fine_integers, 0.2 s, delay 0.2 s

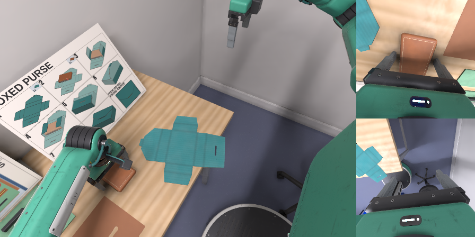R 444 -459 248, 0 0 -100, 0 -100 0, 110. L 606 63 13, 0 0 -100, 2 100 0, 104. Base. Camera 275 134 645, 34 -46 -82, -85 -52 -6
44386,-45878,24782,-31402,-13,33,11000,60625,6265,1322,320,31406,15,10376,0,0,0

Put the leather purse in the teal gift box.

44377,-45866,24780,-31398,-14,33,11000,60626,6235,1250,326,31409,5,9876,5,-16,-2
